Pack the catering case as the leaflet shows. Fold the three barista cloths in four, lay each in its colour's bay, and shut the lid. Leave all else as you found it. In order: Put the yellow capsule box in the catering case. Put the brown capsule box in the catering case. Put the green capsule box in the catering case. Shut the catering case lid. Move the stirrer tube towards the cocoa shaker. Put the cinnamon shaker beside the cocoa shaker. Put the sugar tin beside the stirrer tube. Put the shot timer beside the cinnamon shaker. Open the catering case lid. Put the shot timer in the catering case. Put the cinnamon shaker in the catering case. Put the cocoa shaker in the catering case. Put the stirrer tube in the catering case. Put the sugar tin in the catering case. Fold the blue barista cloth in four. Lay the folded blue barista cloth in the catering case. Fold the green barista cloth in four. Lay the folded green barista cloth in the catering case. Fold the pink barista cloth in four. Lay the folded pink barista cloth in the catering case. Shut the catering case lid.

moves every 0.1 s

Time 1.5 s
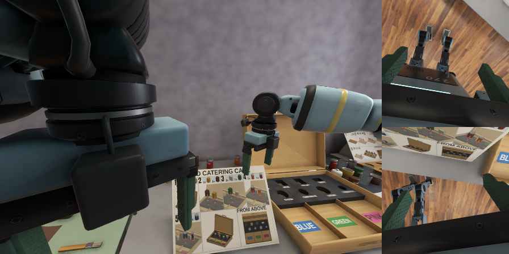C514 R554563348500600500587500549110e613518298 L482540275500600500587500549110e415512249 E470515

hold
E498500
E494501
E492501
hold
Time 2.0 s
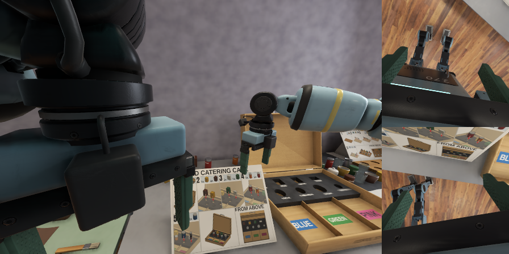C514 R552563349500600500586500551110e611518300 L481540275500600500586500551110e414512247 E469515

hold
hold
hold
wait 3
L482508496e483501490
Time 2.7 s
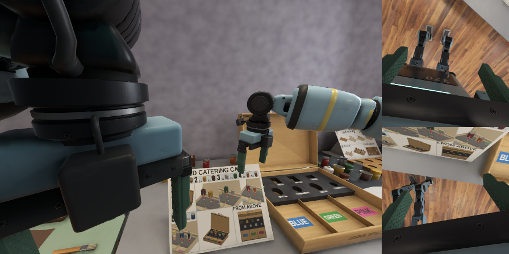C514 R551563349500600500586500552110e611518302 L481540274500600500586500552110e414512246 E469515

L465516492e466501478
L456518491e461500470
L457518490e464505471
L458518490e465514475
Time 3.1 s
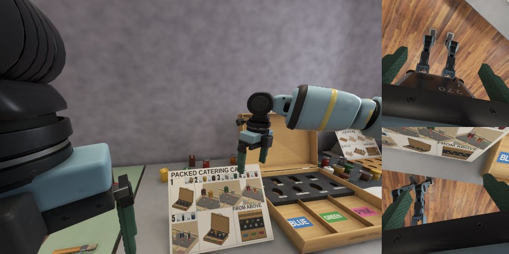C514 R551563349500600500586500552110e611518302 L466546271500600501586500552110e399513235 E469515

L458517491e466518477
L457517491e468519476
L457519490e471519473
L457520491e475513467
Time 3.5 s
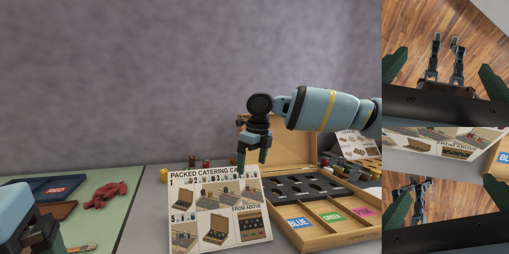C514 R551564350500600500586500552110e611519302 L447555267500600500586499552110e384523224 E469515

L458518492e478512465
L458517492e479516468
L457517491e481520470
L457517491e483520469
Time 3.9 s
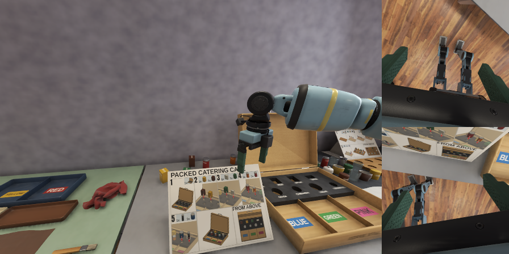C514 R551563349500600500586500552110e611518302 L429563263500600500586499552110e374529209 E469515

L458519491e485522470
L458516491e489518470
L461517491e491517472
L476511495
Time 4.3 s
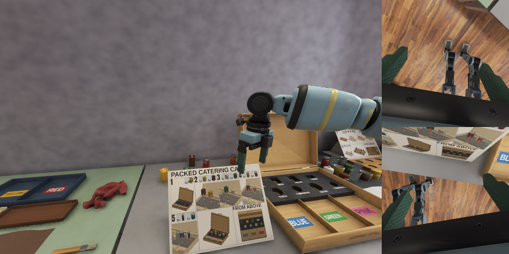C514 R551563349500600500586500552110e611518302 L408572259501600500586500552110e369538196 E469515

L492503499
hold
hold
hold
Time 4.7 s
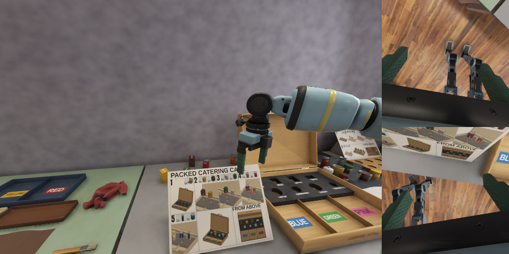C514 R551564350500600500586500552110e611518302 L406573259500600500586500552110e368539194 E469515

hold
E492501
E468504
E435509
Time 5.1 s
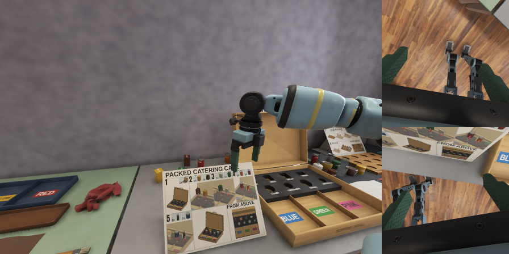C514 R546563352500600500584500555110e608518306 L405573255500600500583500555110e370539190 E467515

E404513
E386515
E386515
E404512
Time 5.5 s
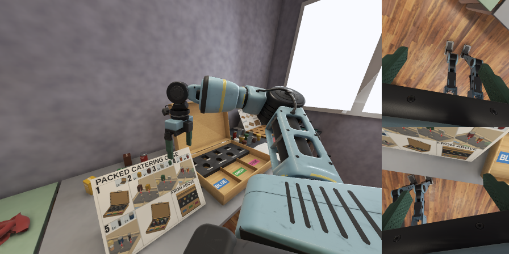C518 R488562360500600500552500586110e563517346 L402571213500600500552500586110e398538138 E441518

E437508
hold
hold
hold
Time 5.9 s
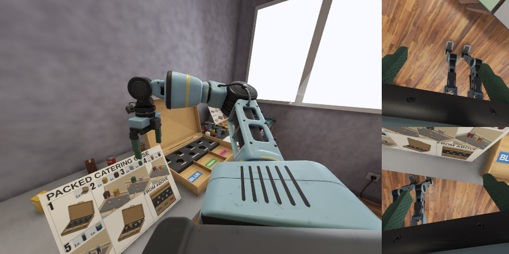C519 R459561355500600500532500595110e536516358 L407571192500600500532500595110e420537119 E429520

hold
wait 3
E510500
E531500
E560500
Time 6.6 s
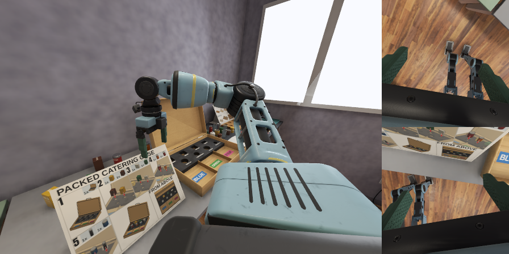C519 R468561358500600500539500592110e545516355 L405571199500600500538500592110e413537125 E433520

E591500
E618500
E639500
E654500
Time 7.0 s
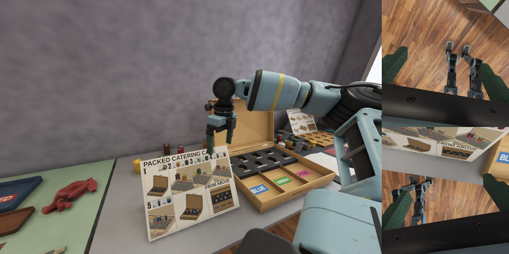C520 R525561358500600500574500568110e593516323 L401571240500600500574500568110e377537169 E457520

E660500
E658500
E648500
E630500
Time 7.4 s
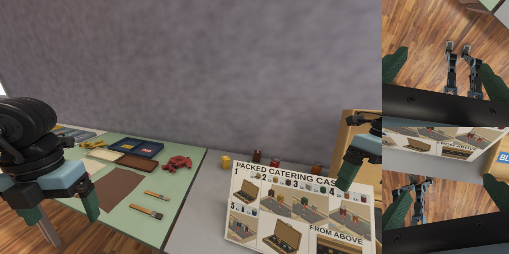C520 R607561302500600500600500498110e633516230 L436571303500600500600500498110e370537269 E501520

E605500
E575500
hold
hold
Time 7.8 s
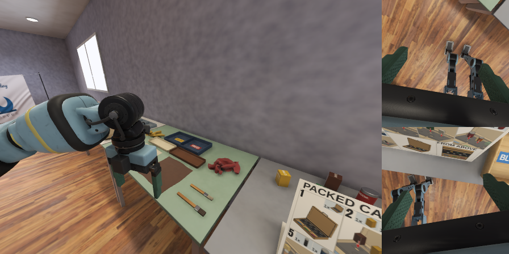C520 R625561264500600500594500467110e626516187 L463571318500600500594500467110e390537307 E519520

hold
hold
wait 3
B500500499
B502500490
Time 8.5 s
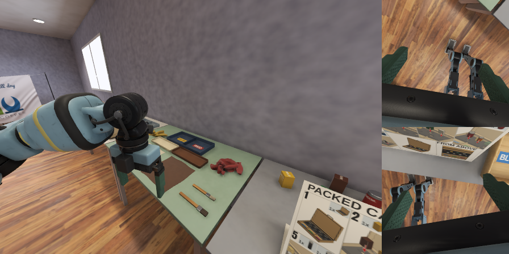C520 R626561262500600500594500466110e626516186 L464571319500600500594500466110e390537308 E520520

B505499475
B508498458
B510497446
B511496437
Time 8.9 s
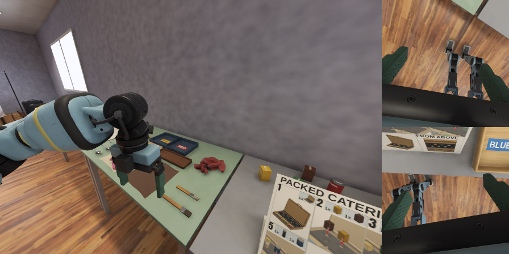C520 R626561262500600500594500466110e626516189 L464571319500600500594500466110e388537305 E520520

B512496433
B512496433
B511497439
B509497449
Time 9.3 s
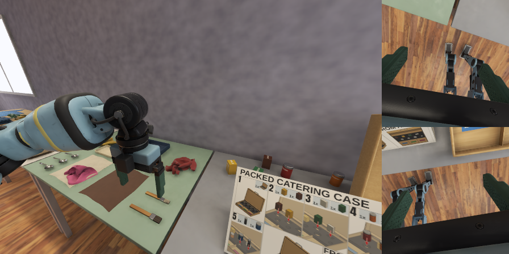C520 R626561262500600500594500466110e626516188 L464571318500600500594500466110e388537305 E520520

B506498461
B504499477
hold
hold
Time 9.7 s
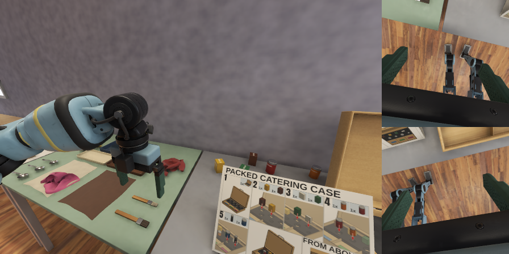C520 R626561262500600500594500466110e626516186 L464571319500600500594500466110e391537308 E520520

hold
hold
hold
hold
hold
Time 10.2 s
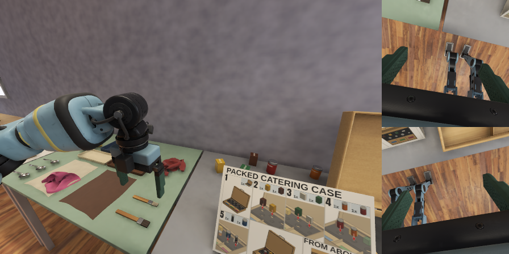C520 R626561262500600500594500466110e626516186 L464571319500600500594500466110e390537308 E520520

hold
E497505
E485526
E466558
E448589
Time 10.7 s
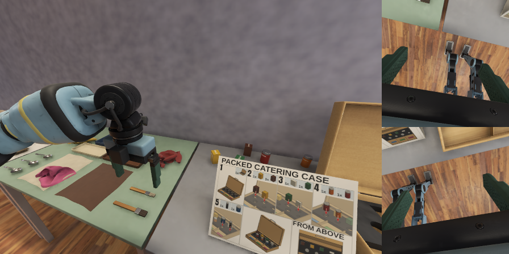C523 R624560267500600500595500469110e627515190 L461570317500600500595500469110e388536304 E518523

E438606
E440602
E454579
E473546
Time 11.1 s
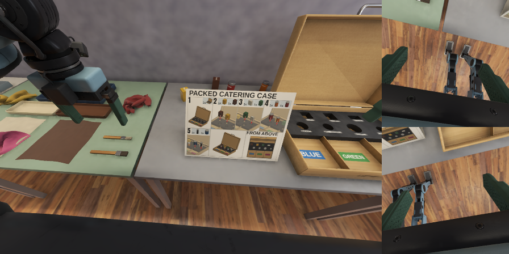C547 R611551300500600500600500493110e633506227 L440561309500600500600500493110e372527278 E504548

hold
hold
hold
hold
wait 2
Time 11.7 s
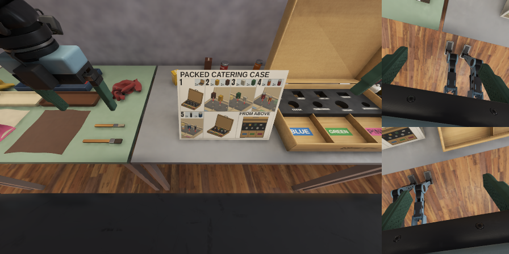C554 R606549309500600500600500500110e633504237 L435559306500600500600500500110e370525271 E500554

R500498500 L500498500
R500491499501500500500e498489497 L500491499501500500500e502506504
R500482499e496476494 L500482499e504506507
R500474499501500500500e495468494 L500475499501500500500e506499505
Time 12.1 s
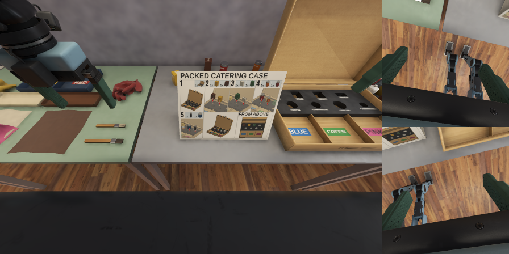C554 R606548310500600501600500500110e632502237 L435557308500600501600500500110e370529274 E500554

R500471499501500500500e494466494 L500471499501500500500e507493503
R500472498e494467494 L500472499501500500500e507489501
R500478499e494470495 L500478499e506488497
R500480500e494471496 L500480500e506487496
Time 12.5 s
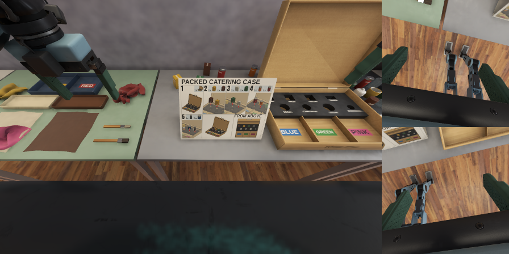C554 R606548317500600502600500500110e629500243 L435557315500600503600500500110e373537282 E500554

R500481500e493472496 L500481501e507487494
R500484501e492473498 L500485500e507486492
R500491502499500500500e491476501 L500492501499500500500e506485489
R500501503498500500500e493486505 L500501503497500500500e504492492
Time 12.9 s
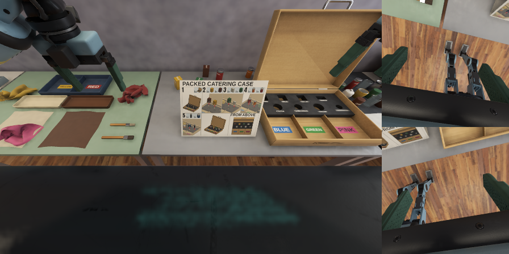C554 R606549327500600502600500500110e625497252 L435559325500600503600500500110e376539288 E500554

R500506503 L500505503
R500505502499500500500
hold
hold
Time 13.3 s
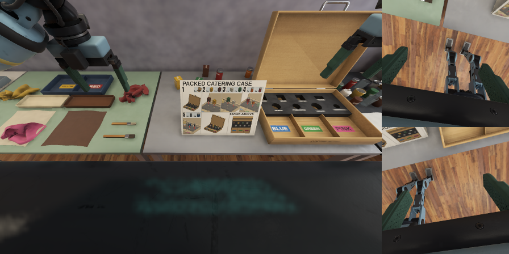C554 R606554332500600499600500500110e624498257 L435563329500600499600500500110e377541291 E500554

hold
B502498498
B507494493
B513489487
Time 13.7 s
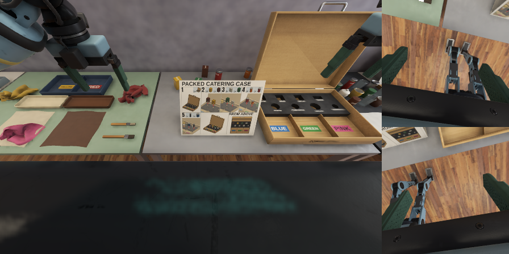C554 R606553332500600500600500500110e626498257 L435562329500600500600500500110e378541293 E500554

B518484481
B523479476
B528475471
B532472467
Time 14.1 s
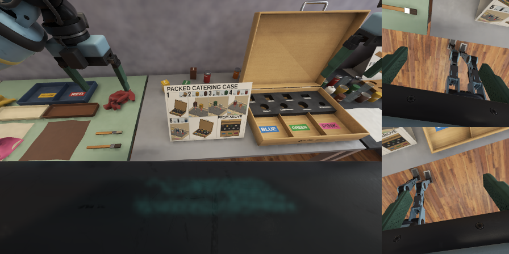C554 R606553332500600500600500500110e627498257 L435562329500600500600500500110e379541295 E500554

B535469464
B537466461
B539463458
B541462456
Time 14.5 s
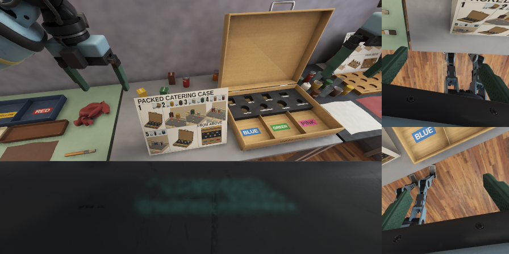C554 R606553331500600500600500500110e625498257 L435562329500600500600500500110e377541291 E500554

B542462456
B542462456
B540462457
B538464459
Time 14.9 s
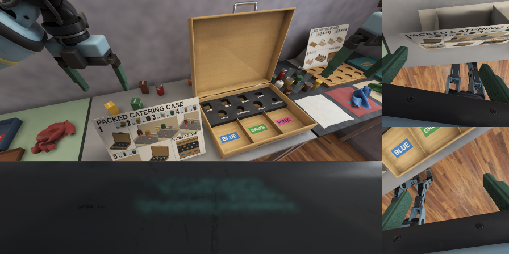C554 R606553331500600500600500500110e625498256 L435562329500600500600500500110e377541291 E500554

B537466461
B534469465
B530473469
B526477473
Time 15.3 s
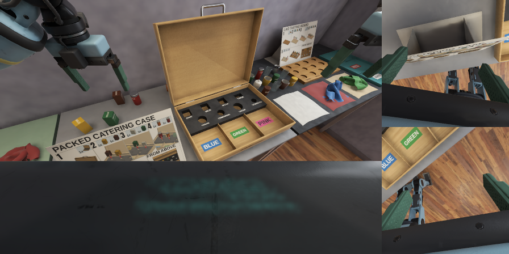C554 R606553331500600500600500500110e626498256 L435562329500600500600500500110e379541294 E500554

R499498498 B521482478
B516486483
B511491488
B505496494
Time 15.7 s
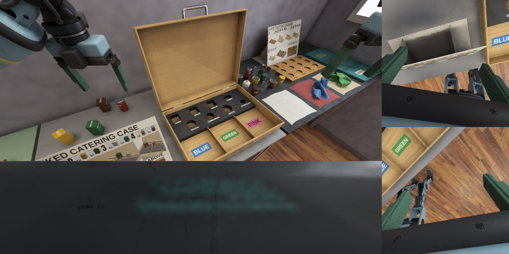C554 R606553331500600500600500500110e624498256 L435562329500600500600500500110e376541291 E500554

hold
hold
hold
hold
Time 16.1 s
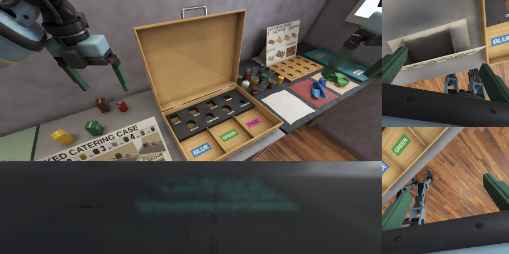C554 R606553332500600500600500500110e625498257 L435562329500600500600500500110e377541292 E500554

hold
hold
hold
hold
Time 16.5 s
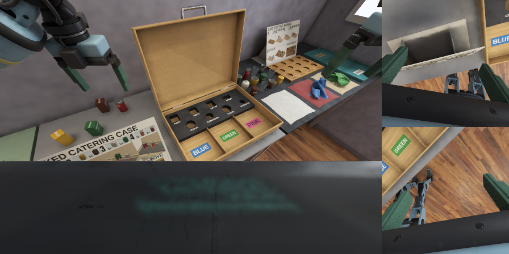C554 R606553331500600500600500500110e624498257 L435562329500600500600500500110e377541291 E500554

E512495
E538484
E568470
E588461
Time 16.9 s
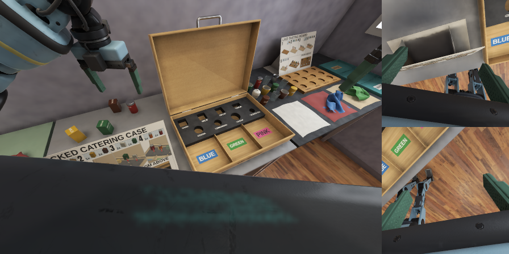C552 R614554321500600500600500491110e626499245 L444563334500600500600500491110e382542301 E505552

E586462
E562473
hold
hold
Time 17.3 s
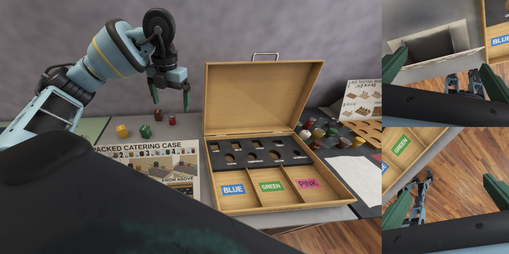C543 R638556274500600500591500458110e623502198 L482566344500600500591500458110e413545334 E525543

hold
hold
hold
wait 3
L501501499499500499500
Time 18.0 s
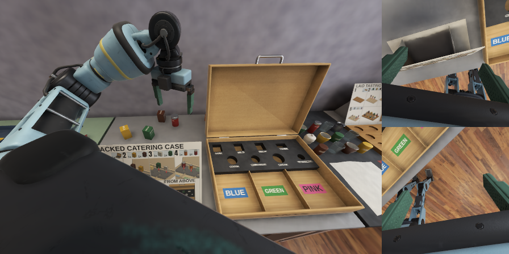C542 R638557272500600500590500456110e622502197 L483566344500600500590500456110e414545335 E526543

L503502498498500498500
L504502497497499497500
L506502495496499496500e496500499
L508503494494499494500e495499498
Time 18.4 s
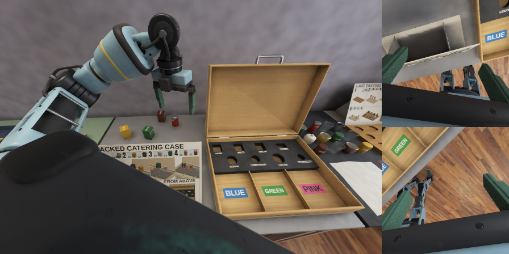C542 R638557272500600500590500456110e622502197 L486567342506600494590492457110e414545335 E526543

L509503493493498493500e494501498
L510503491492497492500e494502498
L512503490491496491500e493503498
R500500500 L514500489489496489500e493502497
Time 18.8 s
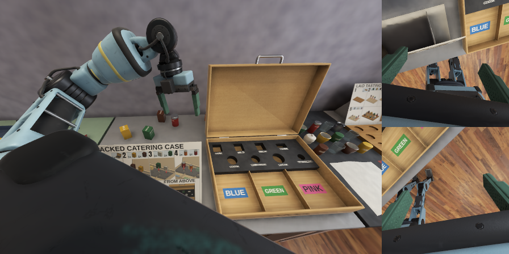C542 R638557272500600500590500456110e622502197 L490568338519597482590476464110e411546334 E526543

L516499489488495488500e492503497
L517497489487493488500e491503497
L517496489485492487500e491504497
L518491491484491486500e490503495
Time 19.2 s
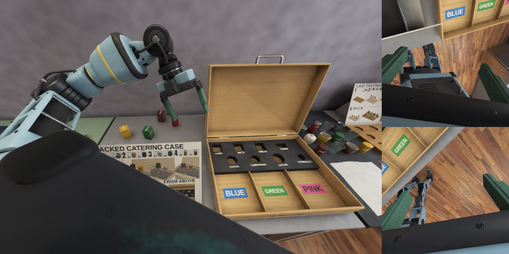C542 R638557272500600500590500456110e622502196 L498566333539585466586453481110e407547333 E526543

L519488493483489485500e489503495
L519484496482488484500e489503495
L519483500480486484500e488505495
L518477505479484484500e488503494
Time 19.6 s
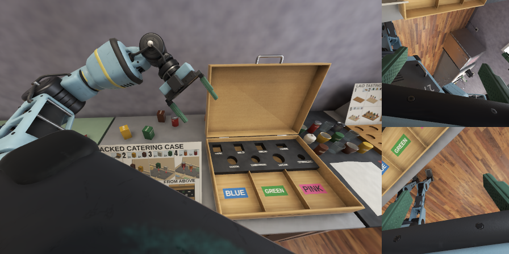C542 R638557272500600500590500456110e622502196 L505560332562565456575435509110e403549331 E526543

L516476511478482484500e488504493
L514475518477480484500e487504492
L511474526476478484500e487503492
L507475535475477485500e487503492
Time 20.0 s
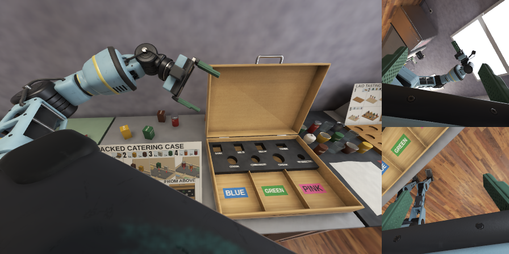C542 R639557272500600500590500456110e622502197 L512548342589528464545432558110e397550328 E526543

L502477543474475485500e487503492
L496480550474473486500e486503491
L489486557473472487500e486504491
L481492563473471487500e486503490
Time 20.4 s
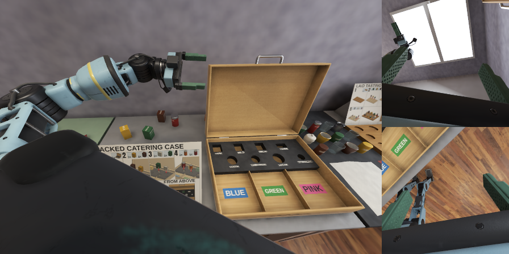C542 R638557272500600500590500456110e622502196 L510540361600502493508454589110e391551324 E526543

L472500566472470488500e486503489
L463507568471468488500e486502488
L454513570468467488500e487501489
L446516568465468486500e489500491
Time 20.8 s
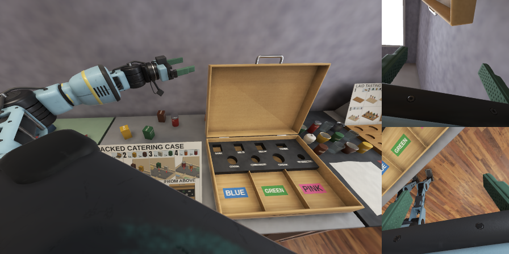C542 R638557272500600500590500456110e622502197 L492544396588493547454507588110e386552320 E526543

L442517562465470484500
L439520554466471483500
L437525545466471483500
L439531535466473482500e493499493
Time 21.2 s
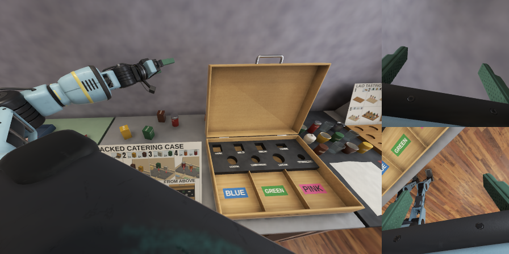C542 R638557272500600500590500456110e622502196 L468553416563506577433554551110e382551316 E526543

L448532526467476480500
L461531518468480479500
L472527512470482478500
L480526506472483478500
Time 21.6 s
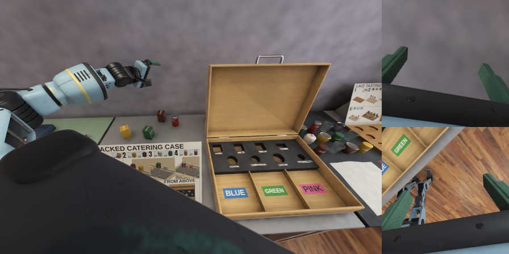C542 R638557272500600500590500456110e622502197 L448568425540533585452587489110e381551315 E526543

L484526502472484478500
L487524499473485479500e503496503
L490522496474486480500e503495503
L491520493475487481500e502497502
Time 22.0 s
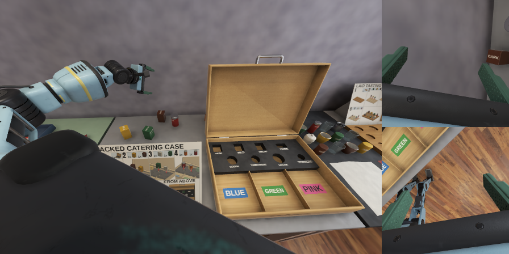C542 R638557272500600500590500456110e622502196 L443578424536554576488583446110e382550316 E526543

L488520489476487484500e500498500
L483519485476487487500e498498498
L477517481476488489500
L472516478476489490500
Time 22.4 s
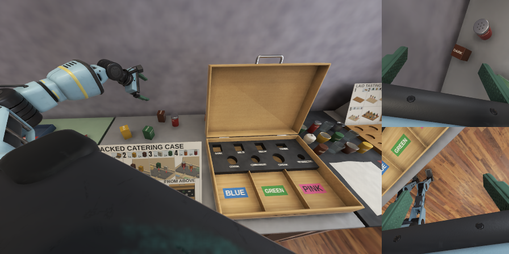C542 R638557272500600500590500456110e622502197 L435586417536572559516558420110e381549315 E526543

L474514476478491492500
L477510475480493493500
L481507475481494493500
L485504476483495493500
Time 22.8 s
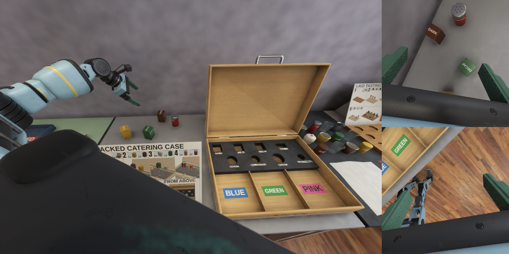C542 R638557272500600500590500456110e622502197 L425590406539583540530529409110e378549312 E526543

L488502478485496494500
L490500480487497494500
L491499482489498494500
L493499485491499495500
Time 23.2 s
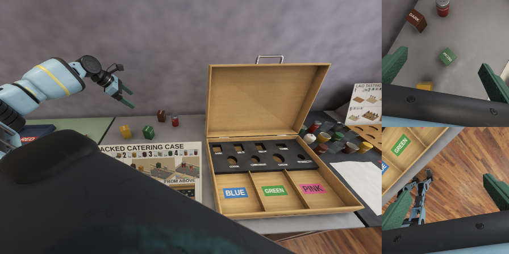C542 R638557272500600500590500456110e622502197 L421590397546585526536509407110e375549309 E526543

L496498488493499497500
L497498491494499497500
L498498494496499498500
L498500496498500499500
